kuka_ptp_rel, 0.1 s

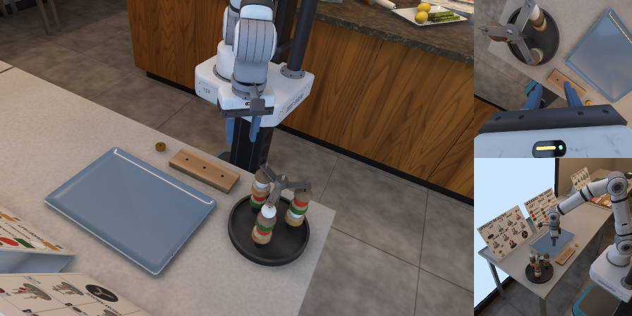R joints -35 17 114 0 49 -14, 437 262 229, 0 1 -100, 75 -66 0, 44. Torso joints 522. Base. Camera 931 534 708, -63 -35 -70, -57 82 10

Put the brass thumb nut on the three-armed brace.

PTP_REL {A1 1.20, A2 -0.77, A3 1.24, A4 -0.31, A5 -0.29, A6 -5.08}
